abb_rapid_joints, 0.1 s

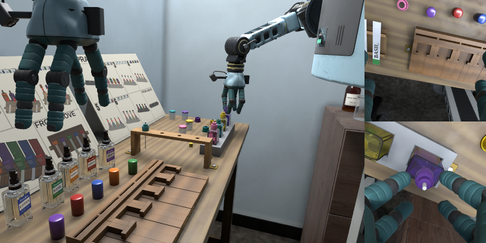R joints 56 105 -79 137 -101 68 -70, 284 -370 90, 0 0 -100, 26 -97 0, 28, tips 18 -22 131, 19 22 131, -19 22 131, -19 -22 131. L joints 89 49 -81 83 -92 98 -57, 538 283 220, 0 0 -100, 0 -100 0, 112, tips 19 66 131, 19 -66 131, -19 -66 131, -19 66 131. Torso joints 690. Base. Camera 349 613 301, 11 -96 -27, -99 -13 4
T_ROB_R: MoveAbsJ [55.5,105.3,-79.4,137.2,-101.3,68.1,-69.9], vmax, fine, tool0;
T_ROB_R: g_MoveTo 27.8;
T_ROB_R: Set_thumb [18.2,-21.7,130.8];
T_ROB_R: Set_index [18.6,22.3,131.0];
T_ROB_R: Set_middle [-18.6,22.0,131.0];
T_ROB_R: Set_ring [-18.6,-21.7,130.7];
T_ROB_L: MoveAbsJ [89.1,49.4,-81.2,83.0,-91.6,98.0,-56.6], vmax, fine, tool0;
T_ROB_L: g_MoveTo 111.7;
T_ROB_L: Set_thumb [18.6,66.1,131.0];
T_ROB_L: Set_index [18.6,-66.1,131.0];
T_ROB_L: Set_middle [-18.6,-66.1,131.0];
T_ROB_L: Set_ring [-18.6,66.1,131.0];
Set_torso [690.5];
Set_base [0.0,0.0,0.0];

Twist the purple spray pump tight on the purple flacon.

T_ROB_R: MoveAbsJ [53.7,105.3,-77.2,135.1,-99.8,67.8,-107.5], vmax, fine, tool0;
T_ROB_R: g_MoveTo 27.6;
T_ROB_R: Set_thumb [18.2,-22.0,131.0];
T_ROB_R: Set_index [18.6,22.2,131.1];
T_ROB_R: Set_middle [-18.6,22.1,131.0];
T_ROB_R: Set_ring [-18.6,-21.2,130.7];
Set_base [-0.1,0.0,0.0];
